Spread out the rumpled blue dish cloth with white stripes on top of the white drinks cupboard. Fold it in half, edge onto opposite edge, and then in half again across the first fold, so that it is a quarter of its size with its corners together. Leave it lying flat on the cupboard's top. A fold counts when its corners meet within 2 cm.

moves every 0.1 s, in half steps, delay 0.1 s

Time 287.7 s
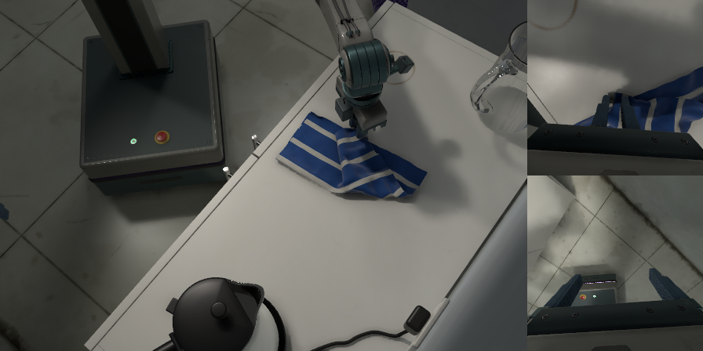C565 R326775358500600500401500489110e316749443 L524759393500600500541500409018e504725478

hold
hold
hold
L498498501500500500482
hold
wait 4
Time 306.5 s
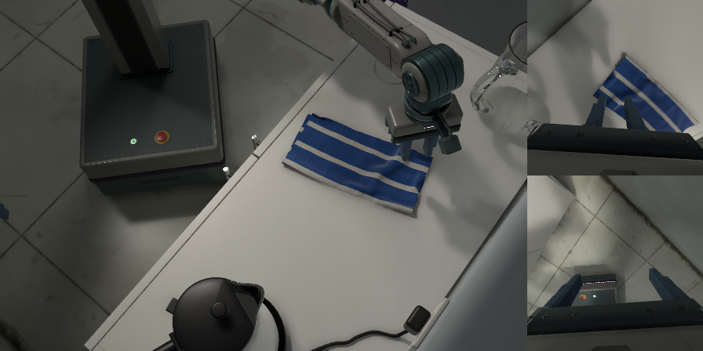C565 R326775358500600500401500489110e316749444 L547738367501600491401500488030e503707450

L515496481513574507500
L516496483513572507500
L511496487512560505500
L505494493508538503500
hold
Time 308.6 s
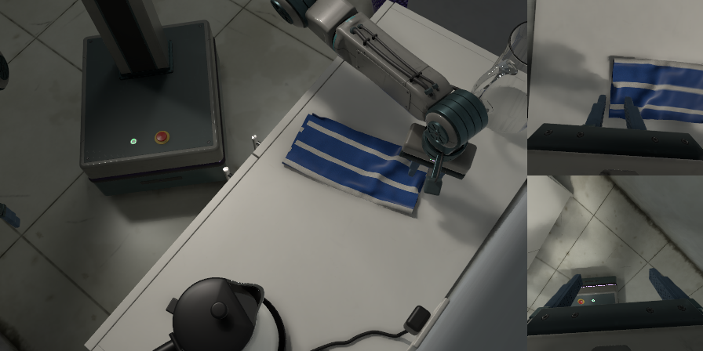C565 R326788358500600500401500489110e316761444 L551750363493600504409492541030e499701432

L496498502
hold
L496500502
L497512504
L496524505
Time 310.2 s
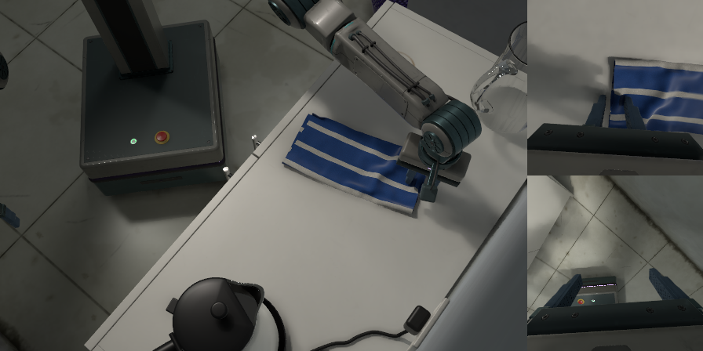C565 R325788358500600500401500489110e316761444 L551759363493600503409493541029e498703432

hold
hold
hold
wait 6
L496500505
L494490505
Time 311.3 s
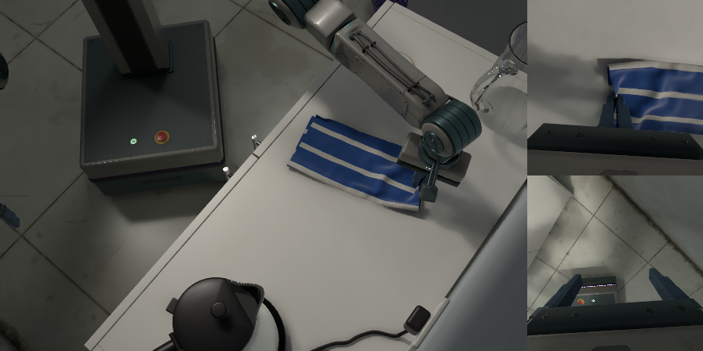C565 R325788358500600500401500489110e316761444 L551759363493600503409492541004e498703432

L488476506496500500500
L484462508
L480454510493500499500
L479452511493500499500
L480456510493500499500
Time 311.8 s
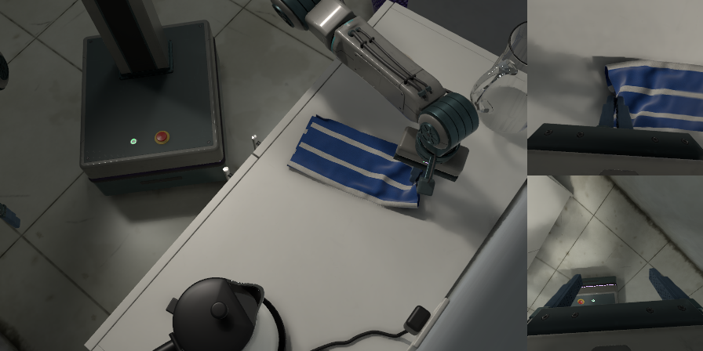C565 R326788358500600500401500489110e316761444 L549755364493600500409493541004e499709437

L489468508
hold
L496492502
hold
hold
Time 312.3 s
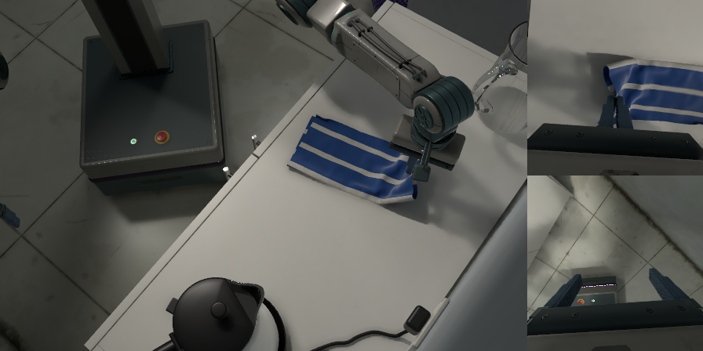C565 R326788358500600500401500489110e316761444 L547750365493600497409495541004e500712440

L486478507493500495500
L475458513486500487500
L461442520480498479500
L452436525479498477500
L444438527482498473500
L439444530482498471500
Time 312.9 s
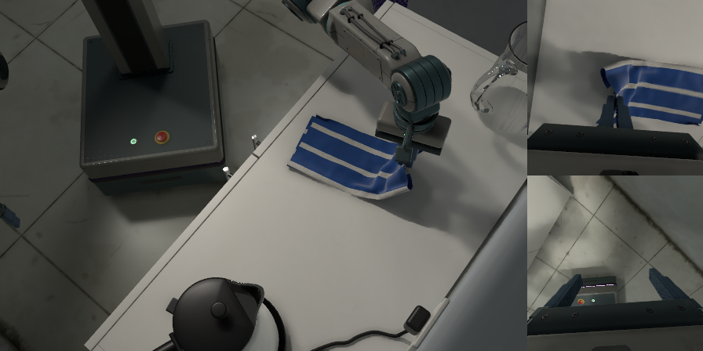C565 R326788358500600500401500489110e316761444 L542742367503599488409508540004e503720450

L433456532486496469500
L429466537486496469500
L426476539487496471500
L426486539487496471500
L426498539487496471500
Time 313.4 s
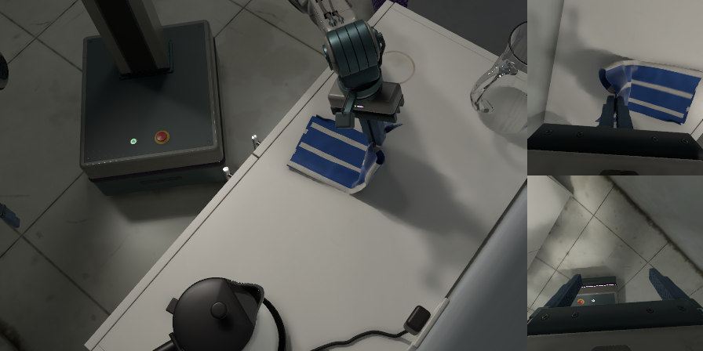C565 R326788358500600500401500489110e316761443 L528733374525594477412532536004e503730462

L427510538487496471500
L429522537488496472500
L433530535489498474500
L440538531491498478500
L449544527491498482500
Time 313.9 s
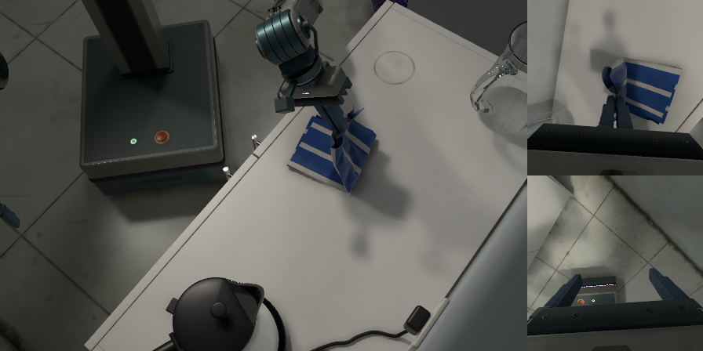C565 R326788358500600500401500489110e316761443 L513736382544584470420552530004e496742471

L459546521494498488500
L470542516495498491500
L482526509
hold
hold
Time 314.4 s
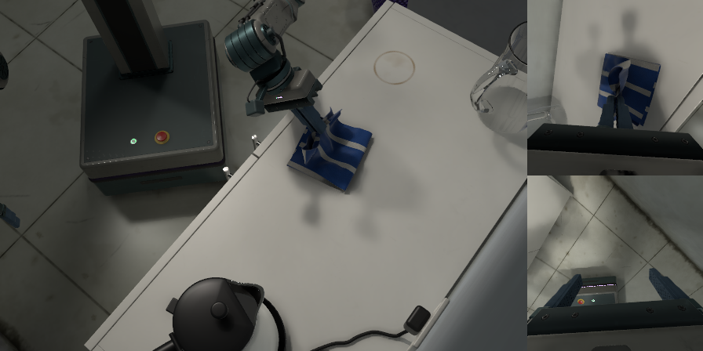C565 R326788358500600500401500489110e316761443 L505745386552578467425561526004e485753478

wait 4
L501498502
hold
hold
hold
L491506505501500497500
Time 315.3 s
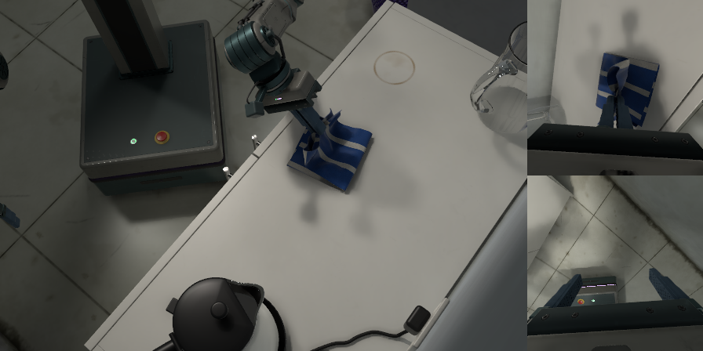C565 R326788358500600500401500489110e316761443 L505746386552578467425561526004e485753479

L485516506499500494500
L480524508
L480526508498498492500
L483526507498498492500
L487524505
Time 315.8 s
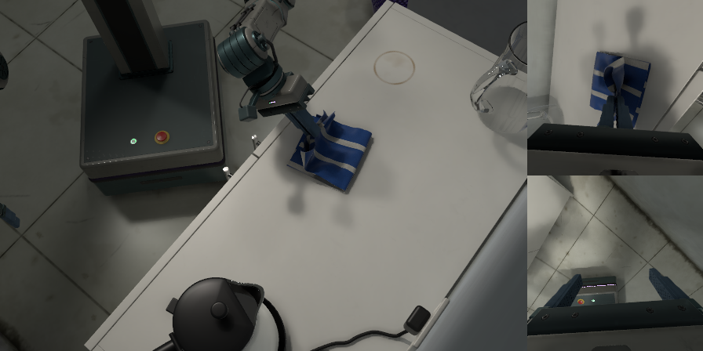C565 R325788358500600500401500489110e316761443 L502750387555576467427564526004e480757480

L489522506499500494500
L491522505501500493500
hold
L496506502
hold
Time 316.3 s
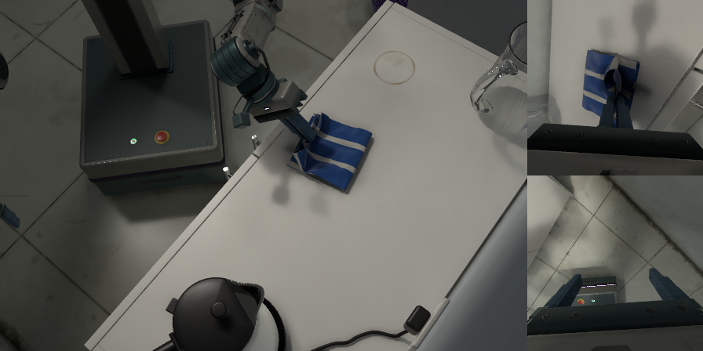C565 R325788358500600500401500489110e316761443 L501755387559574467430567526004e473761483

hold
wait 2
L498494501500500500520
hold
L498492501
L499492503
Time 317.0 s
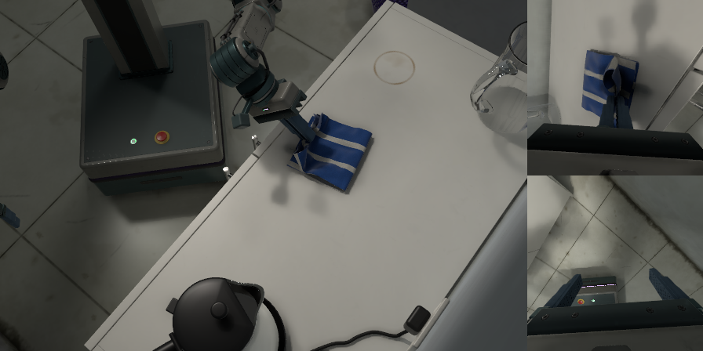C565 R326788358500600500401500489110e316761443 L500755387559574467430567526010e473761483

L497492504
L495492503
L486490507
L475486513498500501500
L471478518498500505500
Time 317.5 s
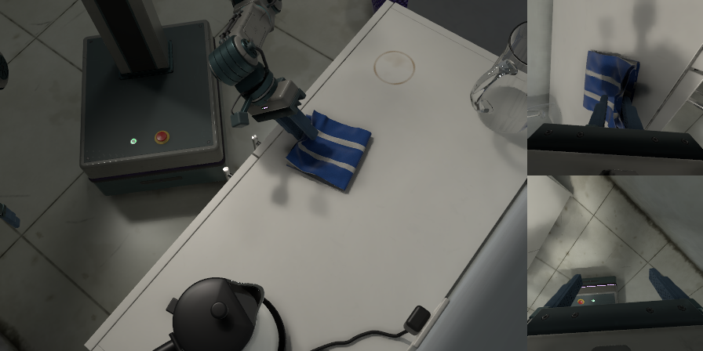C565 R326788358500600500401500489110e316761443 L500754388559574467430567526024e472761482

L473468521500502513500
L483452524501504529500
L493438531502506542500
L501434531501506545500
L501442531502506539500
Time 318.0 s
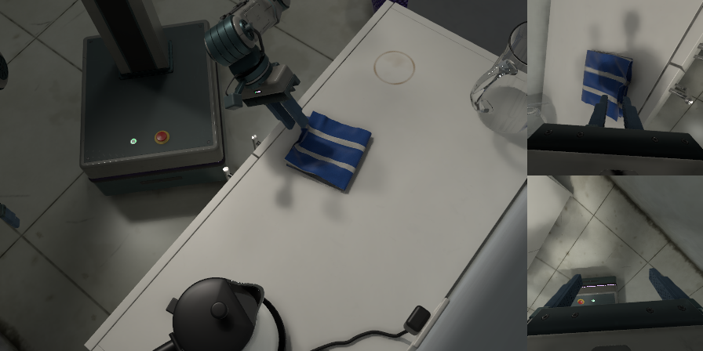C565 R325788358500600500401500489110e316761443 L495747392548581466422557527024e481757482

L499460521502504526500
L497478511501502515500
hold
hold
hold
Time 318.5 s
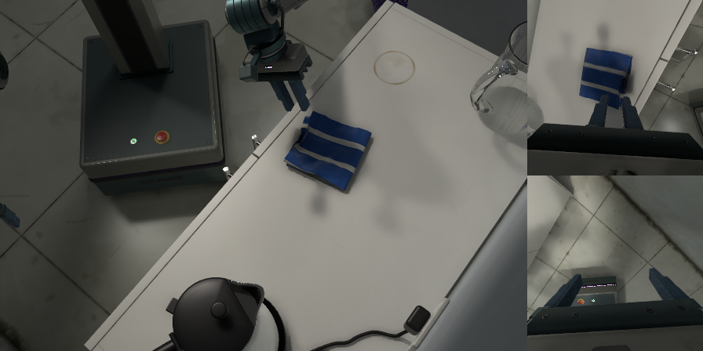C565 R325788358500600500401500489110e316761443 L495740395531589466414541529024e500743485

hold
L501504511488482506500
L503510519474464516500
L505516527465452523500
L506518529461448525500
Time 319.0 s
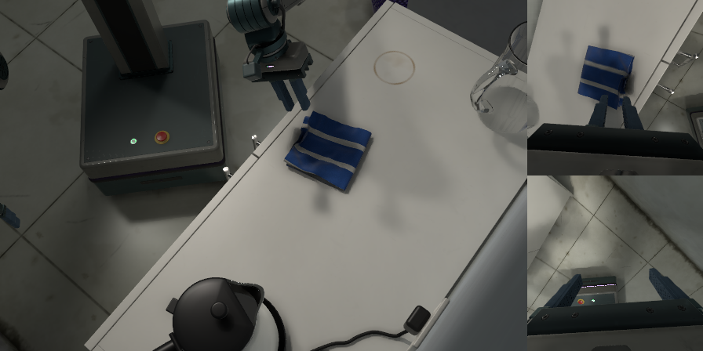C565 R326788358500600500401500489110e316761443 L496741396531588463410540520024e502742489

L505518527461448525500
L507518526461446525500
L507518526461446525500
L508518528461446525500
L507516526461448525500
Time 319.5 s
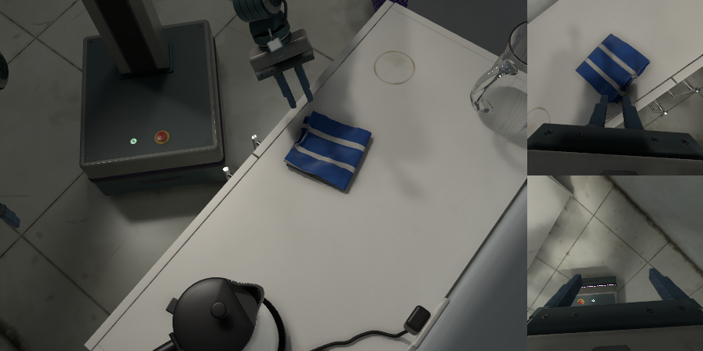C565 R325788358500600500401500489110e316761443 L498745402533581451406522474024e513730507

L507514526465452523500
L505508518474468516500
L501504511
L499498503496494502500
hold
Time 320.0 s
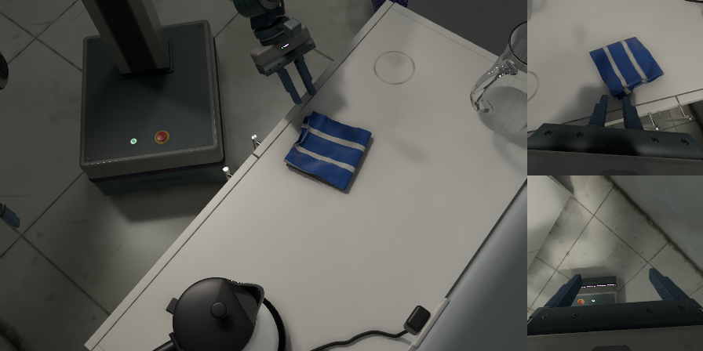C565 R326788358500600500401500489110e316761443 L499749406537574444417500445024e518721517

hold
hold
L504496495515522494540
L509494486529544491540
L516492478541562488540
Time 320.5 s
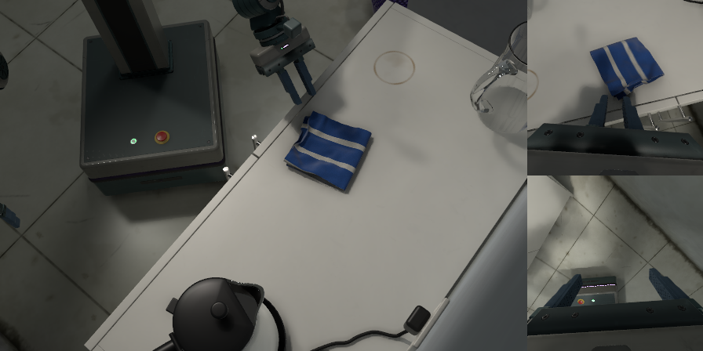C565 R326788358500600500401500489110e316761443 L499749406537575445416501446024e518722516

L515492476543566487540
L516492478544566486540
L517490480544566486529
L518490482545566488500
L516492483545566488500
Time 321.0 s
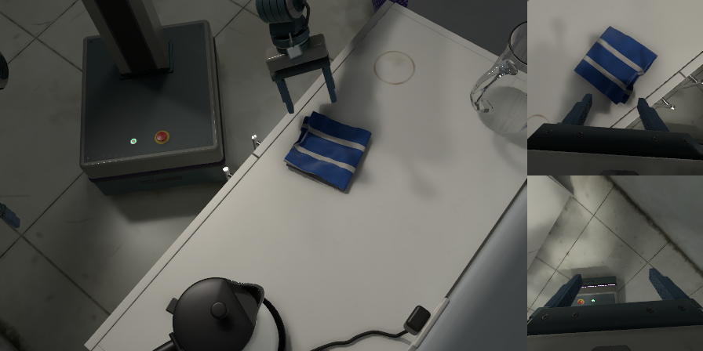C565 R326788358500600500401500489110e316761443 L503748400521589459402522498085e519722504

L512502485541556488500
L510514488536544490500
L505526493526526493500
L501530497520512494500
L498524501
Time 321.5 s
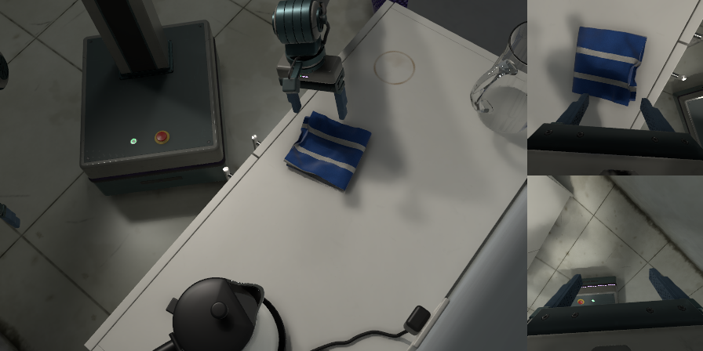C565 R326788358500600500401500489110e316761443 L506750397515596477409523536085e511733492

hold
hold
L499496503500500500500
hold
hold
hold
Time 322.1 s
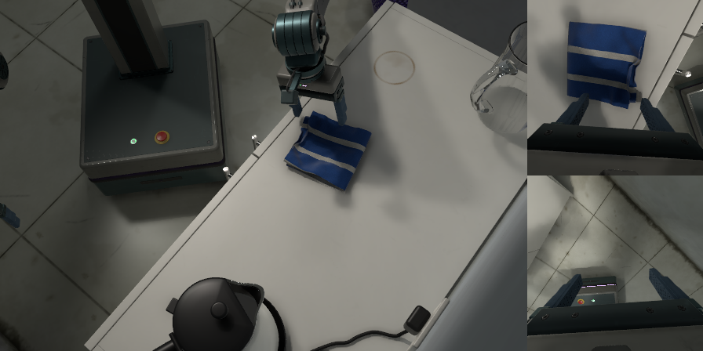C565 R326788358500600500401500489110e316761443 L506753397516597482410522538085e507737489

L500508500
L501518497503500501500
L503522496
L506518495504500503500
L509508495503500501500
L512502496
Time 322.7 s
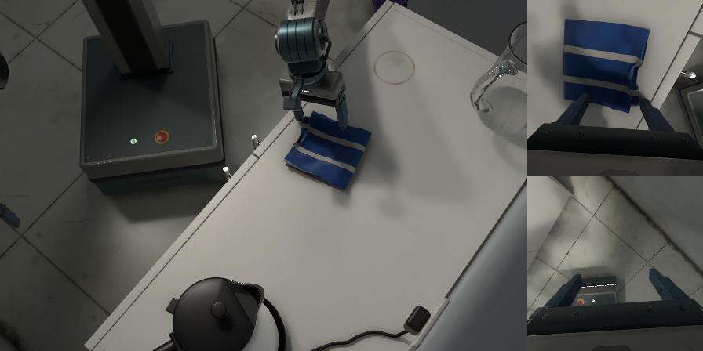C565 R326788358500600500401500489110e316761443 L507756397516597483410521538085e506738489

L513498495
L515498494
hold
hold
hold
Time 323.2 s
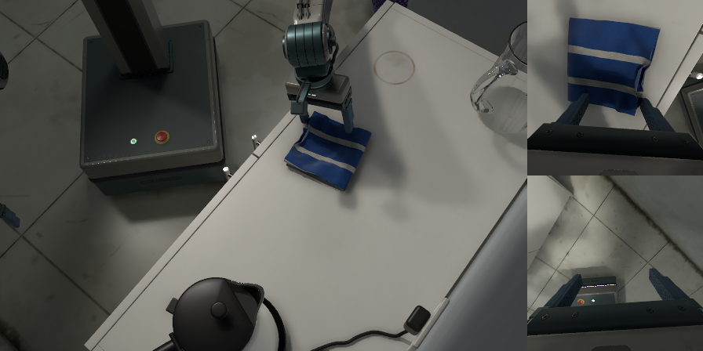C565 R326788358500600500401500489110e316761443 L509757395515598484410520539085e506738487

L500498500
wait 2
L498494501
L499490503
L494484505
L489480508
L482476509497500499500
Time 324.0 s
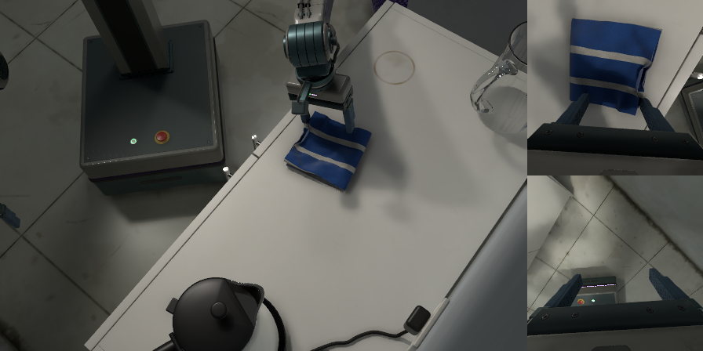C565 R326788358500600500401500489110e316761443 L510756395515598484410520539085e506737487

L480472510496500500500
L483468511491498500500
L487468509489500501500
L490474507
L495484503
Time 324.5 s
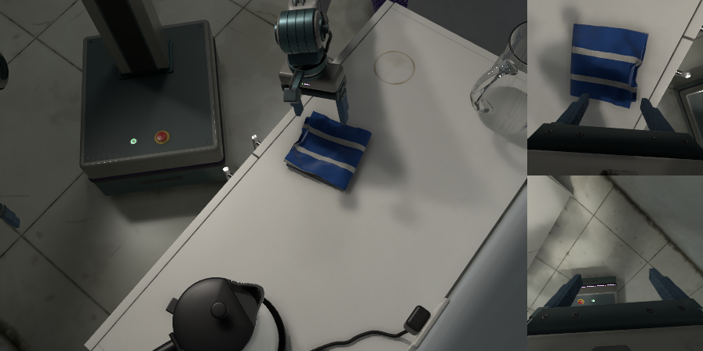C565 R326788358500600500401500489110e316761443 L506751397515597480410522537085e509735490

hold
hold
hold
hold
L500500513496500505460
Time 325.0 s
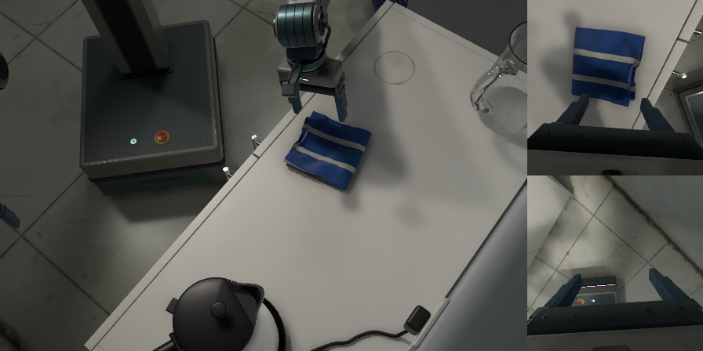C565 R326788358500600500401500489110e316761443 L506749397515596478410522537085e510733491

L499504523492500511460
L499508532488502515460
L497506533487502518500
L496508531487502518500
L496508527488502515460
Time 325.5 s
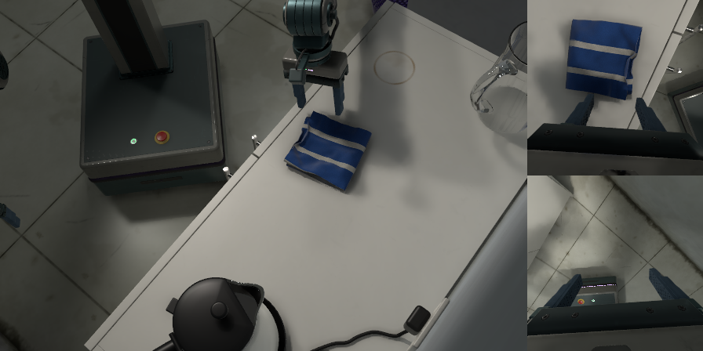C565 R326788358500600500401500489110e316761443 L506751402507596472409517537057e519722502

L494512519490502512460
L495514512493500508460
L497510504496500505460
L499504503498500501470
hold
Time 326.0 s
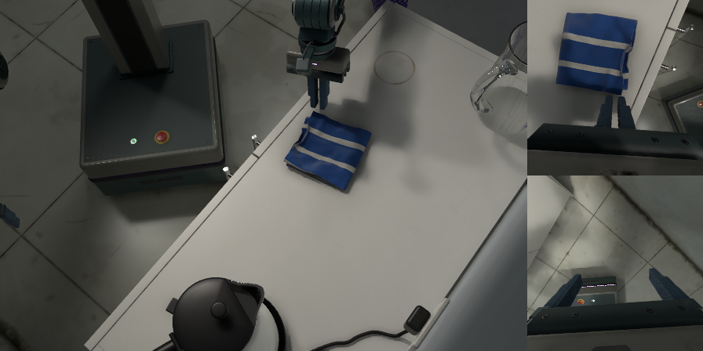C565 R325788358500600500401500489110e316761443 L506754405500594467408513536000e527705511

hold
hold
hold
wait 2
L497504499501500502500
L495510496500502504500
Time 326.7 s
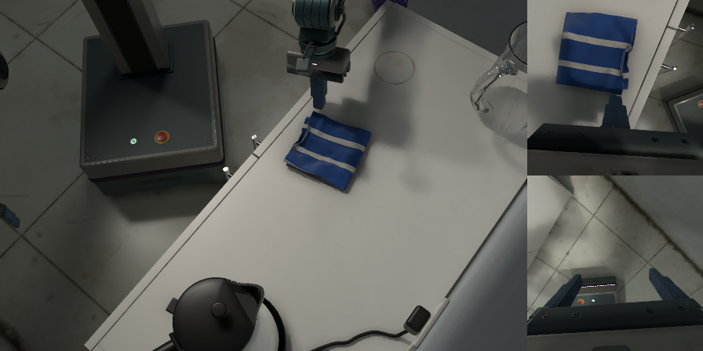C565 R326788358500600500401500489110e316761443 L506754405500594467408513537000e526705511

L495512494
L494508492502502504500
L494504492505500502500
L494502492507500501500
L495504494512500496500
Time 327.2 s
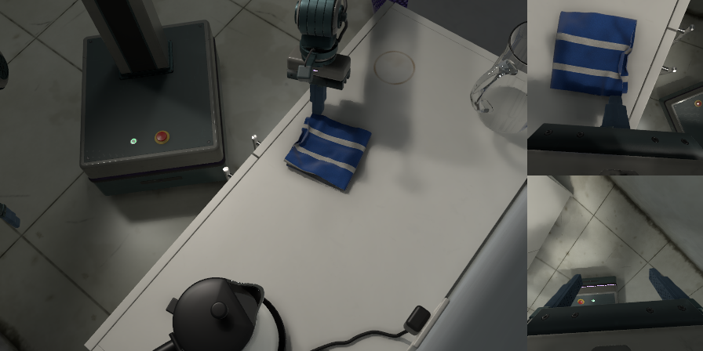C565 R326788358500600500401500489110e316761443 L505757403497595469408510537000e524713509

L495504496515502494500
L495504496520502494500
L495504496520500494500
L496504497520500494500
L495504498520500494500
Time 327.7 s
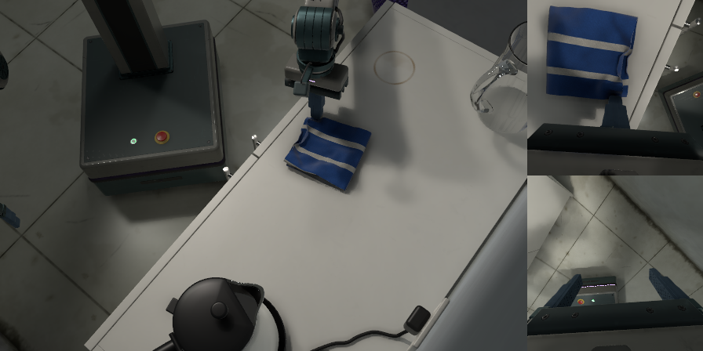C565 R326788358500600500401500489110e316761443 L504758401500598480408508539000e515727500

hold
L496498500508500498500
hold
hold
L499500503
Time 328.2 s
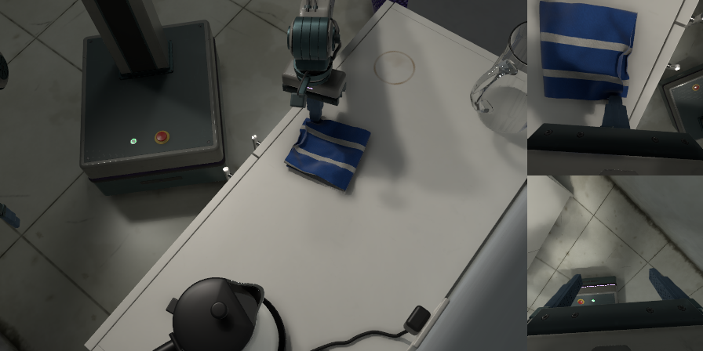C565 R326788358500600500401500489110e316761443 L504758401502599488409507540000e510734493

hold
L499492503
L499478503
L498466501497498499500
L495458503496496500500
L491462505488482499500
L490472507476464501500
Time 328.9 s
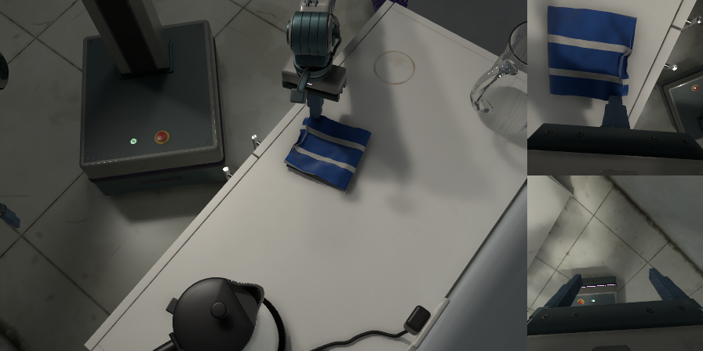C565 R326788358500600500401500489110e316761443 L504755401502599487408507539000e511732493

L489482508464448501500
L488486511458442502500
L485488510457440500500
L485488510458438502500
L485488510456438503500
